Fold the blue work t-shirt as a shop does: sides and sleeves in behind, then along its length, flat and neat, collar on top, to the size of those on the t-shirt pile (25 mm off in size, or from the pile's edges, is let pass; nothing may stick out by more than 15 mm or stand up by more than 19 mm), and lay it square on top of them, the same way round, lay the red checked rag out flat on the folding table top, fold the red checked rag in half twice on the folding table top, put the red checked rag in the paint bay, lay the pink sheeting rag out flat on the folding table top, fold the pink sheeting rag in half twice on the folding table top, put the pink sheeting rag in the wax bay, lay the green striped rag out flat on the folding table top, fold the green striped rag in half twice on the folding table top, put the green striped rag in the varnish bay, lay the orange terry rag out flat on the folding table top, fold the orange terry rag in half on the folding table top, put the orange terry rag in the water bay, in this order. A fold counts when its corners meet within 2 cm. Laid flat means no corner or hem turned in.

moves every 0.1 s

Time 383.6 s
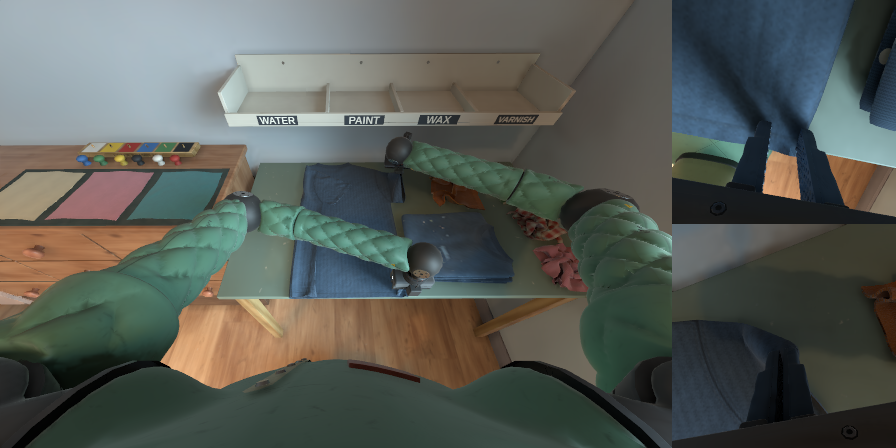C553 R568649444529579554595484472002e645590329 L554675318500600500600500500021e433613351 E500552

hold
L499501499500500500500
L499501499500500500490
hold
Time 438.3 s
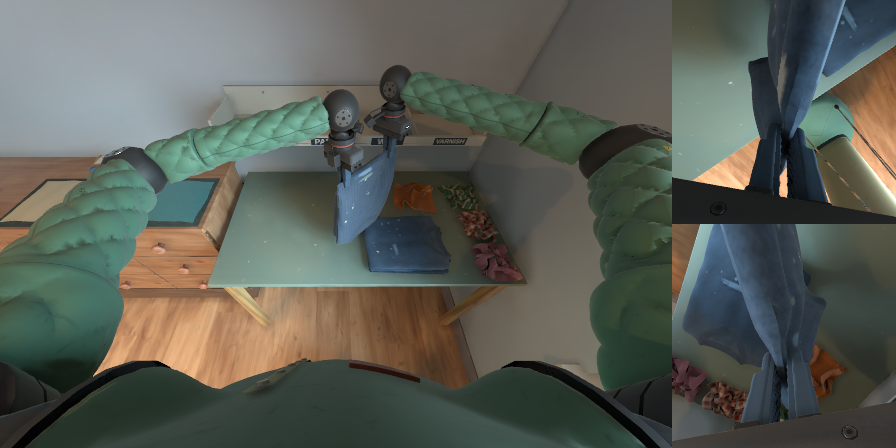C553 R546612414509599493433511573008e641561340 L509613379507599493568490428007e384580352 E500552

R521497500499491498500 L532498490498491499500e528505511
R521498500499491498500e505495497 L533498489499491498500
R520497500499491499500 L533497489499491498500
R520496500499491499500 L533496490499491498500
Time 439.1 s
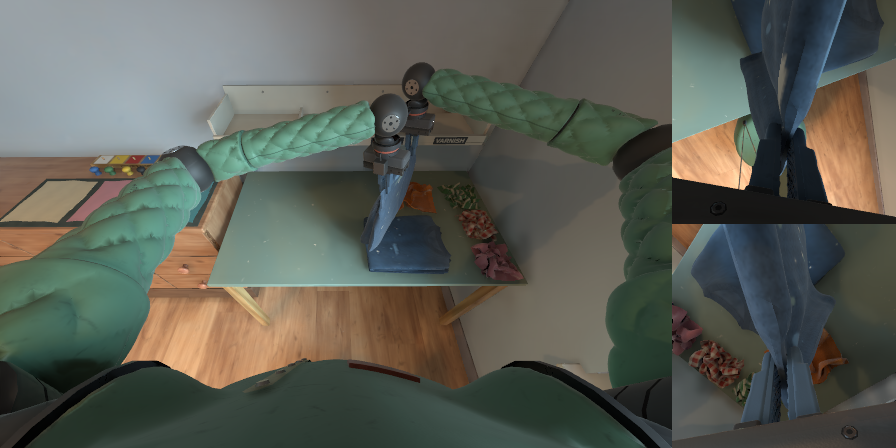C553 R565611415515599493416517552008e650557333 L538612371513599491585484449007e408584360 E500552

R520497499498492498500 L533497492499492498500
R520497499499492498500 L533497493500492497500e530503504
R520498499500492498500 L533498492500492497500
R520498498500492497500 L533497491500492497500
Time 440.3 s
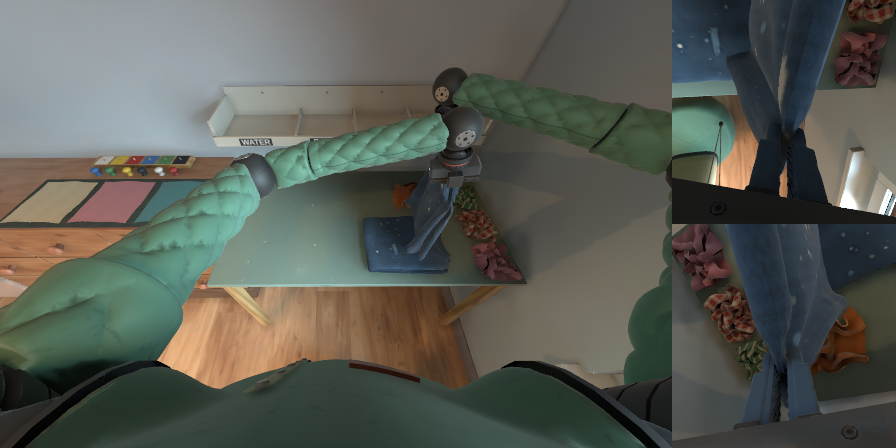C553 R592612414527596496406527518008e661553322 L583613363526596495595474483007e446590361 E500552

R520499497500492497500 L533498494500492497500
R519498496499492498500 L532498494500493497500
R514498496499494498500 L526498495500494498500
R509498497500496498500 L518499497500495499500
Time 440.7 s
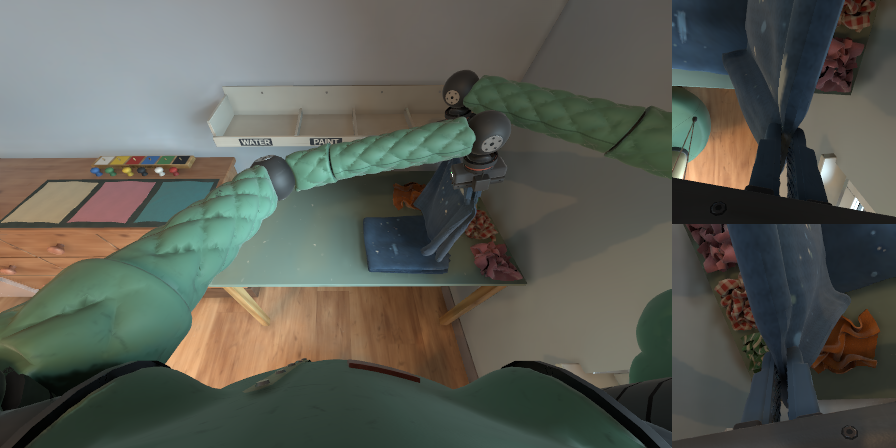C553 R601612413531595498405531508008e664552317 L597613361529596497595471493007e458590360 E500552

R503498498 L508499498500497499500
hold
hold
hold
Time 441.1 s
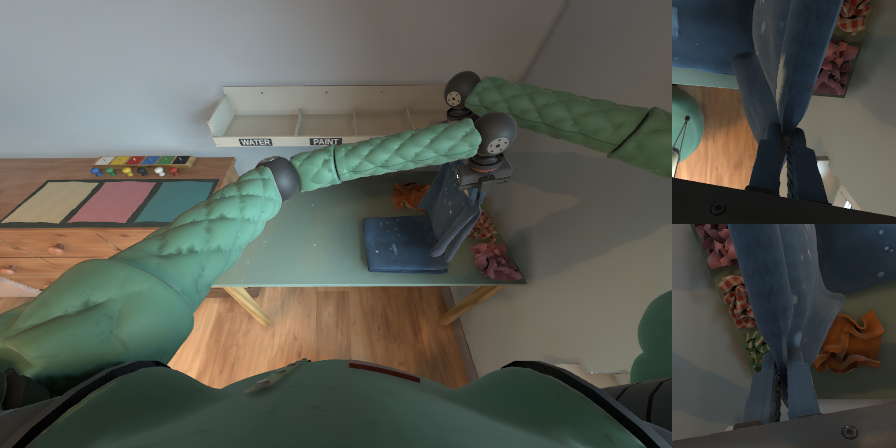C553 R602612413531595499405531506008e665552317 L599614361530595498595470495007e460591359 E500552

R499498499500499500500
hold
R499498498 L499498498
L498498498
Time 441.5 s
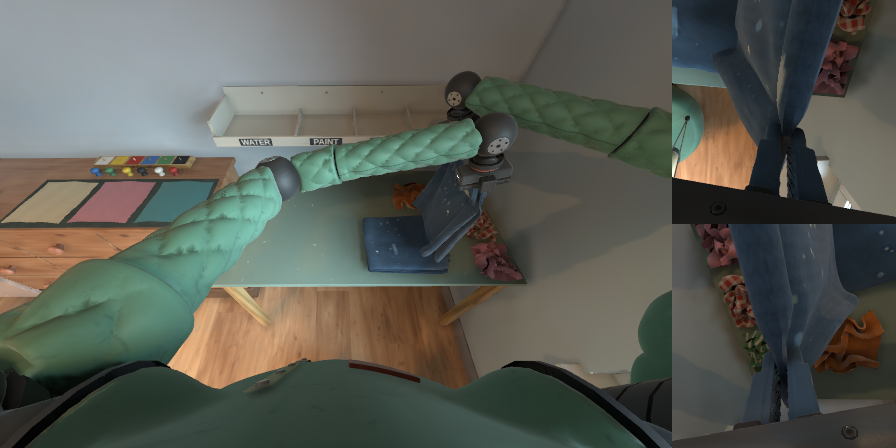C553 R602612413531595499405531506008e665552316 L599614361530595498595470495007e460591359 E500552

L497498498
hold
hold
hold
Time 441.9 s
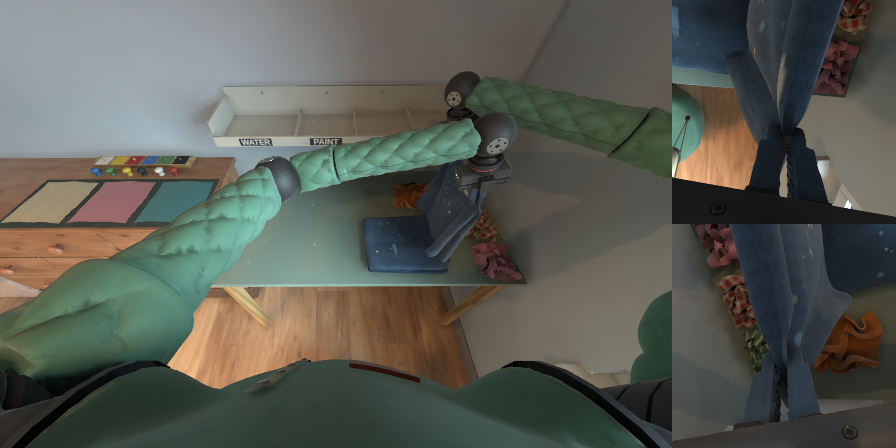C553 R602612413531595499405531506008e665552316 L599614361530595498595470495007e459591359 E500552

hold
hold
hold
hold
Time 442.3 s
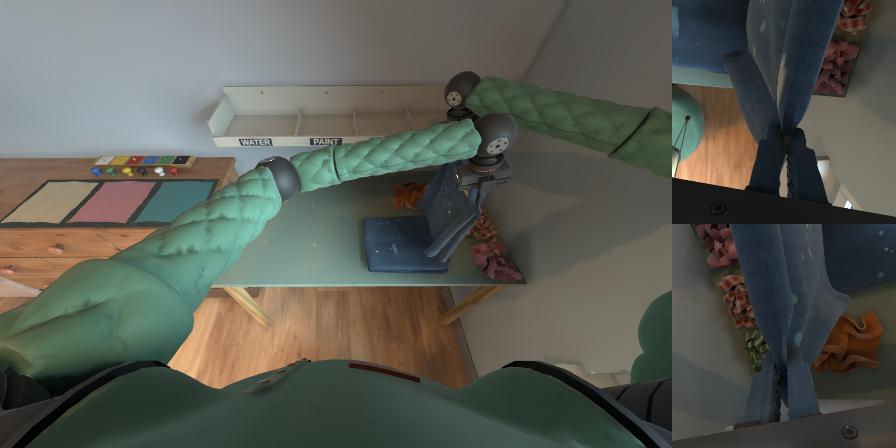C553 R602612413531595499405531506008e665552316 L599614361530595498595470495007e459591359 E500552

hold
hold
hold
hold
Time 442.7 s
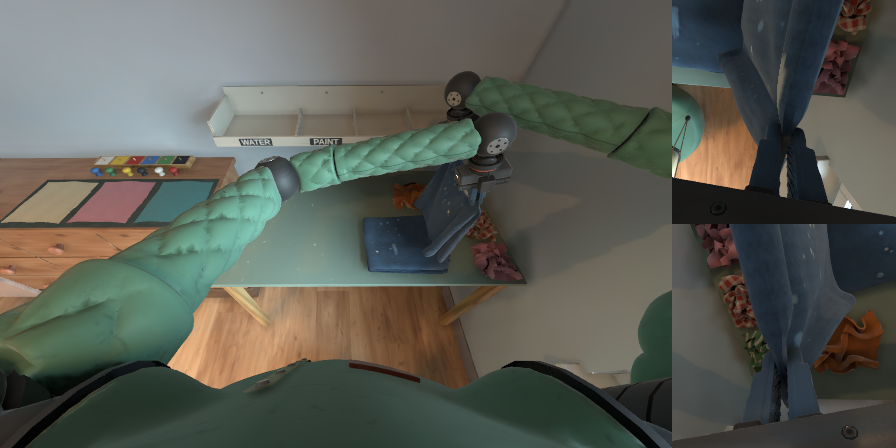C553 R602612413531595499405531506008e665552316 L599614361530595498595470495007e459591359 E500552

hold
hold
hold
hold
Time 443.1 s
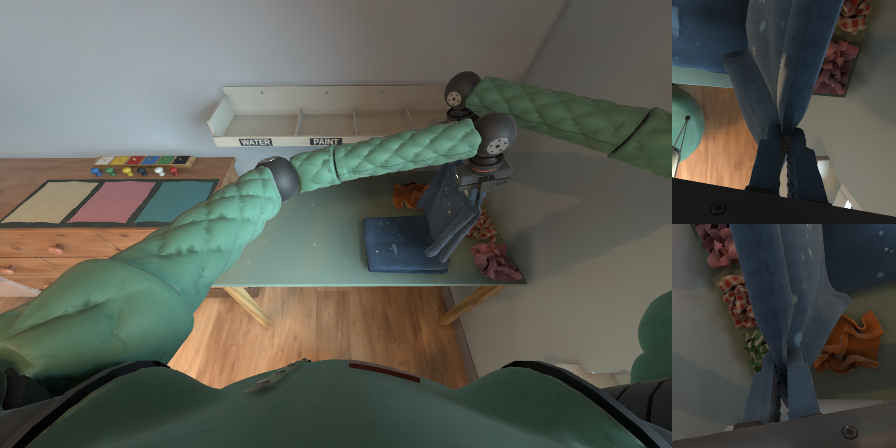C553 R602612413531595499405531506008e665552316 L599614361530595498595470495007e459591359 E500552

hold
hold
hold
hold
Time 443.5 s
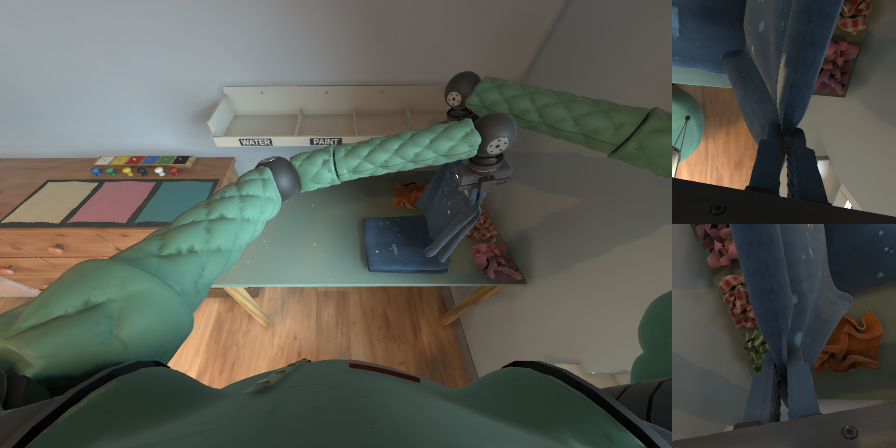C553 R602612413531595499405531506008e665552316 L599614361530595498595470495007e459591359 E500552

hold
hold
hold
hold
hold
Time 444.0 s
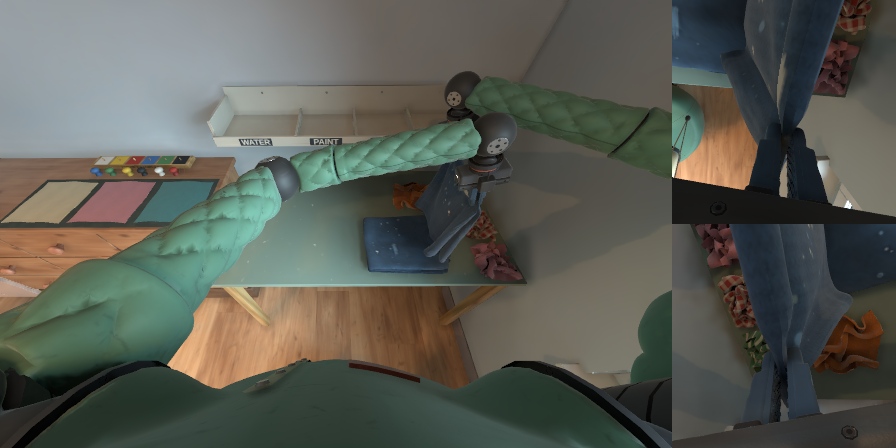C553 R602612413531595499405531506008e665552316 L599614361530595498595470495007e459591359 E500552

hold
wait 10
R508498499 L509498498500499499500
R518497499500499499500 L521498498500499498500
R529498498500499498500 L533499497500499498500
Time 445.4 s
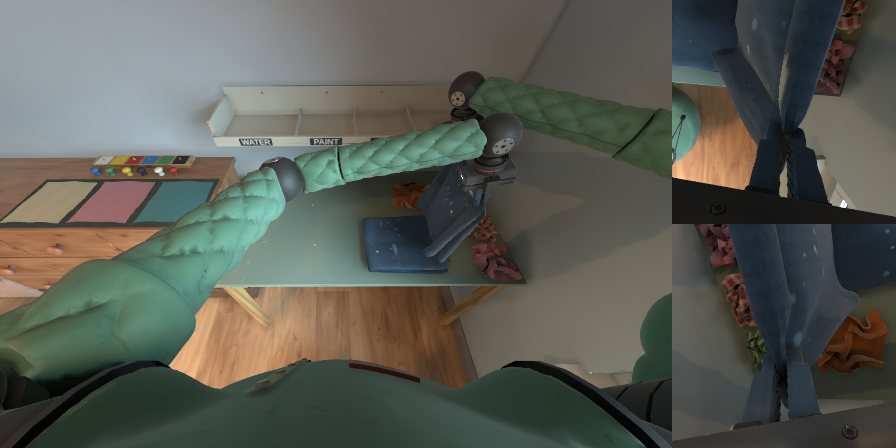C553 R606612413532595499405532505008e667552314 L604614361531595498595469496007e464591358 E500552

R534499498500498497500e506498492 L537500497500498497500e535497493
R531500499500498496500e505499493 L535501498501498497500
R524499499500498496500e502501497 L528501499501498496500
R516501499500498497500e500501500 L520502499500498496500
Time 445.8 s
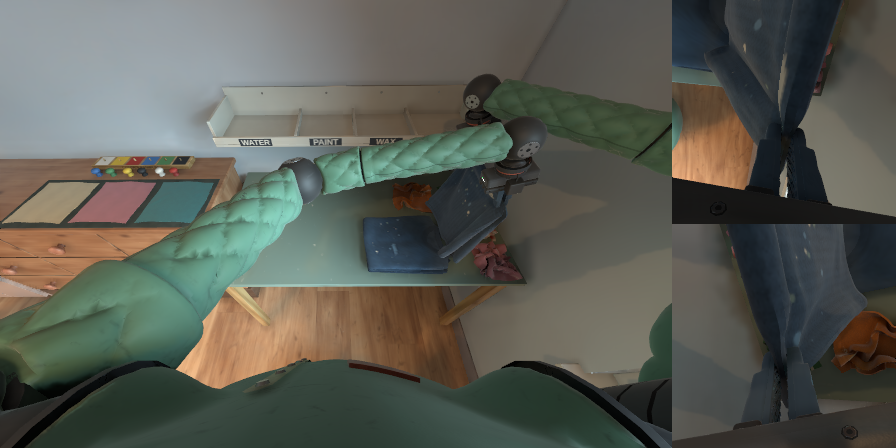C553 R619613413536593500407536503008e669551309 L618615360535594499594465498007e475590356 E500552

R511502500500498497500 L513503499500498496500
R505504499500499497500 L506504499500498497500
R501507498500499497500 L501507499500499498500
R495512498 L495512499
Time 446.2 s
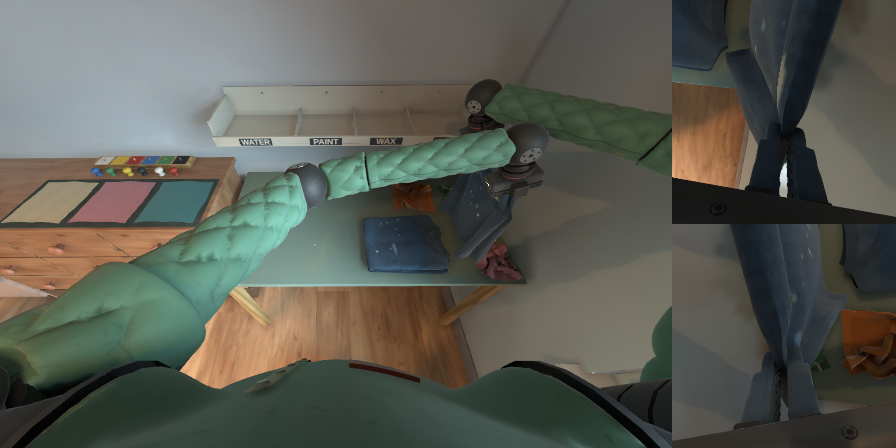C553 R623616413540592500408540501008e671551309 L623617360539592500592461500007e477592354 E500552

R490516498 L491516499500500499500
R487517499500500499500 L488518500500500498500
R486517499 L486517499
R483516498500500498500 L483515499500499499500
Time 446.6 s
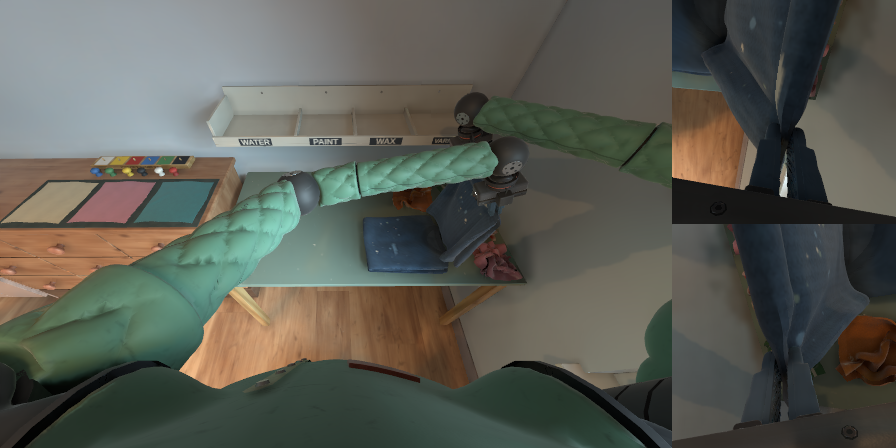C553 R618624413541591500409541501008e668554311 L618626361540592500592460500007e471598353 E500552

R481514498 L480514499500499498500
R478512498501499498500 L478513499
R476512498 L476513499500500499500e480510500
R475512499500500498500 L475513498500500499500
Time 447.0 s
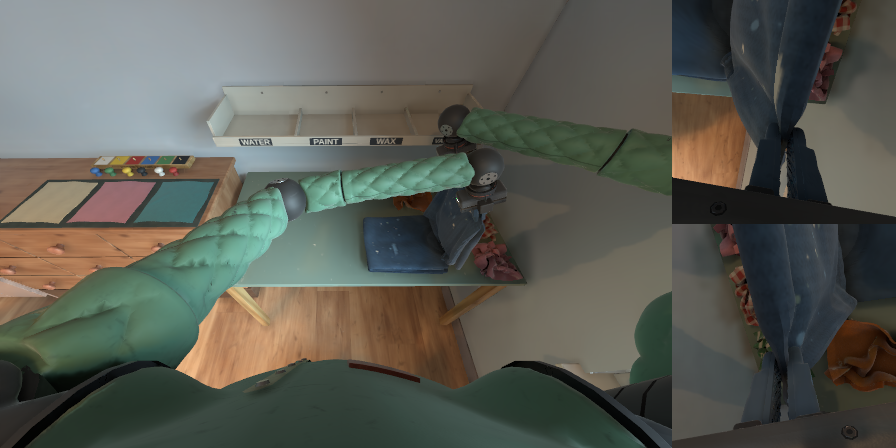C553 R609631412543590501410543501008e665558316 L609632361542591500591458501007e461604353 E500552

R475513500e482507521 L476513498500501498500
R476514500500500498500e482507520 L476514499499500497500
R476514499500500497500 L475514500499500497500
R476515498500500497500 L475514498500500497500
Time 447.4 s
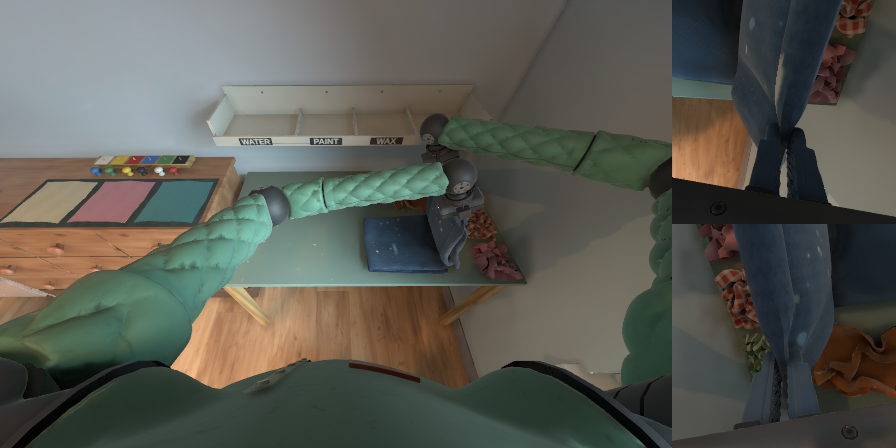C553 R599637413546589501411546501008e659560323 L599639361545589499589455501007e449610352 E500552

R474516498500500497500 L474516498
R475515498500500497500 L474516498500500497500
R474516499500500497500 L474517498500500497500e473513493
R474517499500499497500 L475517498500500497500e474511493
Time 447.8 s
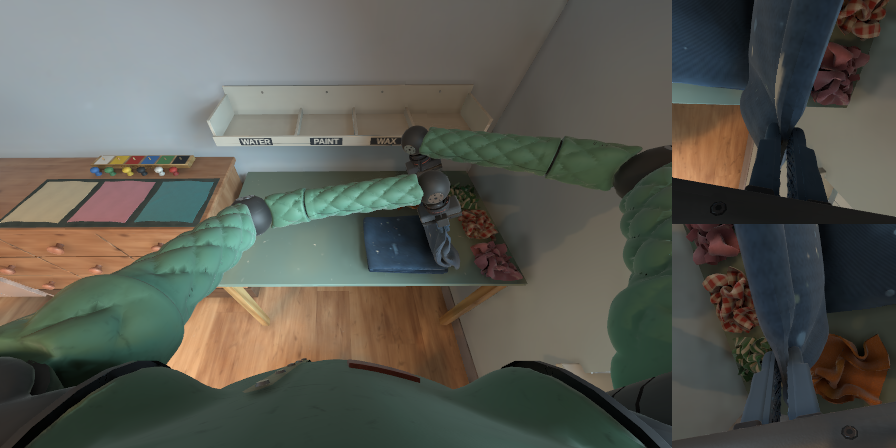C553 R589645412550587501413550501008e652565330 L588647361549587500587451501007e437616349 E500552

R474518499500499497500 L475517498500500497500
R476518499500500497500 L475518498500500497500
R476519499500500496500 L475519498500500496500
R478520499500500496500 L476520498500500496500
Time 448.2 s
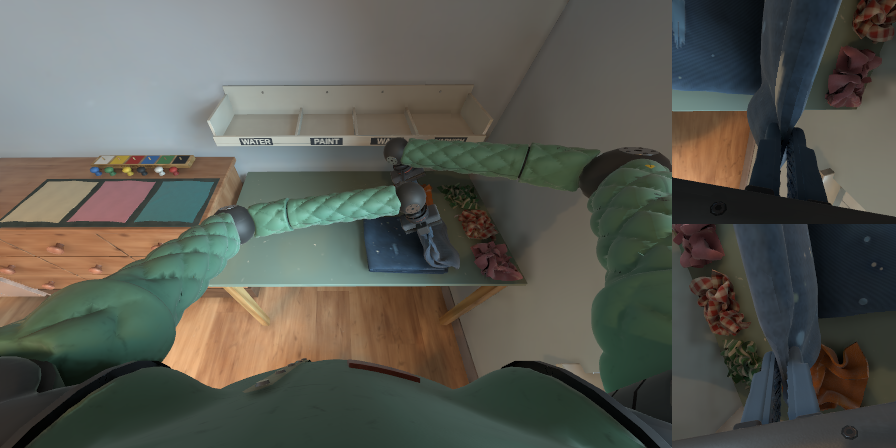C553 R578654412554584501416554501008e643570337 L578655360553585500585447500007e424622344 E500552

R478520499501500496500 L476519499500500496500
R477518499501500496500 L477519499500500496500
R476519499500500496500 L477521499500500496500e475510487
R477519499500499496500 L478521499500500496500e477508487
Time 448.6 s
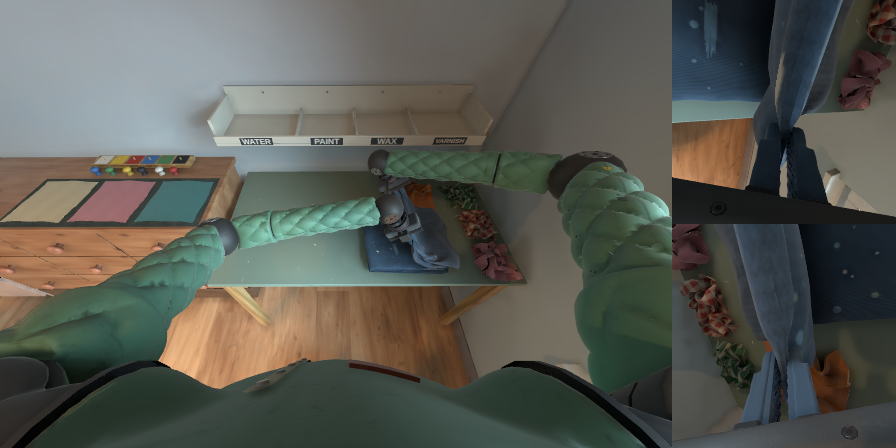C553 R569663413559581501419559501008e633577343 L568665360558582500582442500007e412627338 E500552

R478519499500499496500 L479519500500500496500
R480518498500500496500 L480519499500500496500
R482518497500500496500 L480519499500500496500
R482518498501500497500 L480519498500500496500
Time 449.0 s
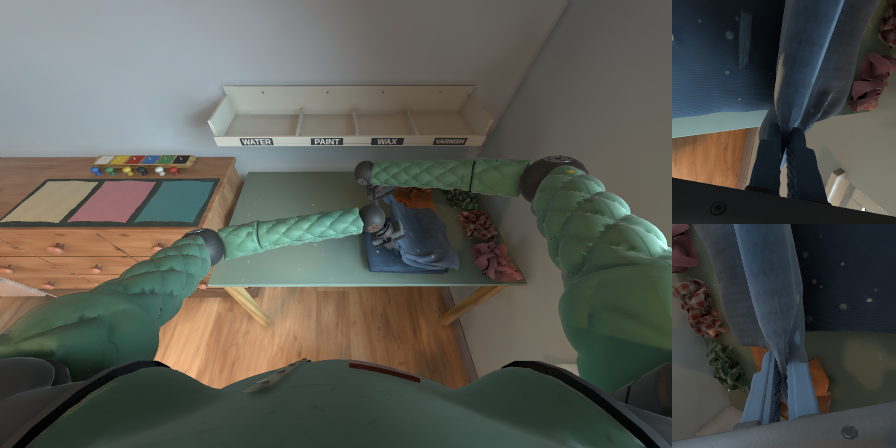C553 R561673412564577501423564501008e623583347 L560674361563578500578437500007e403632331 E500552

R482518499501500497500 L481518499500500497500
R482518499500500496500 L483518499500500497500
R483517500500500496500 L484517499500500496500
R486514500e474510508 L487513498e489503493
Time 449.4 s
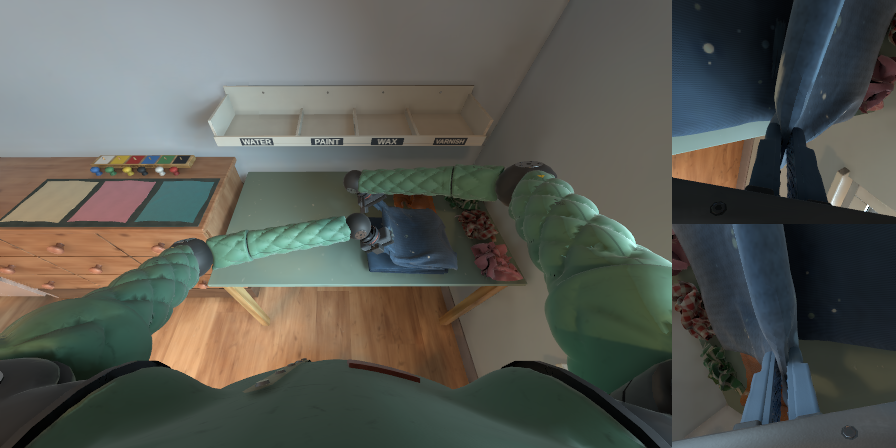C553 R554681413567574501426567501008e614589350 L553683361567575500575433500007e395635325 E500552

R491509499500499498500 L491509498500499498500e494501497
R495503499 L496504499
hold
hold
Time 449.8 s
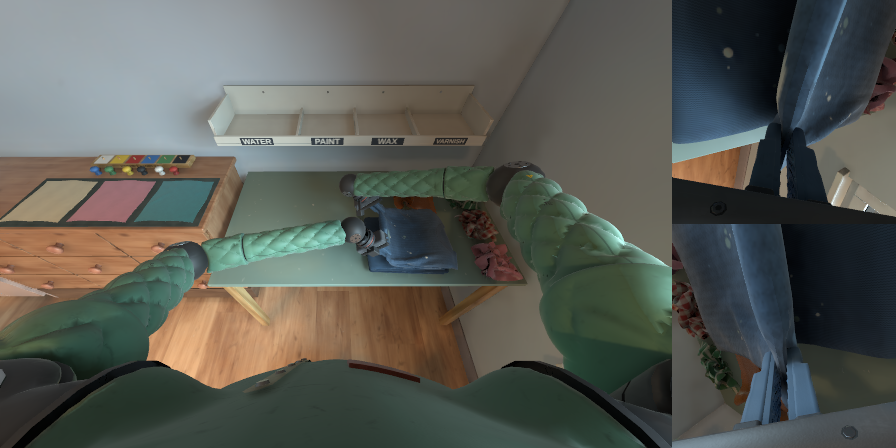C553 R551684413569573501427569501008e610589351 L551685361568573500573432501007e393635324 E500552

hold
hold
R499499499
R498499500
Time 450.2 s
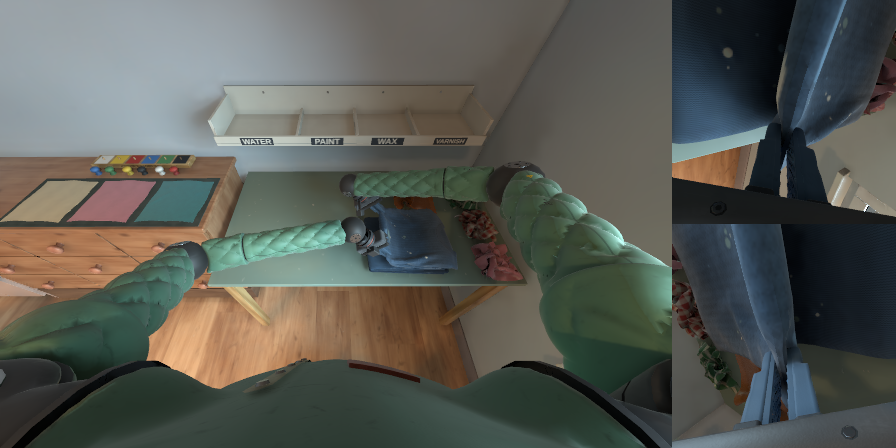C553 R551684413569573501427569501008e610589351 L551685361568574500574432501007e393635324 E500552

hold
R498498499
hold
L499499499
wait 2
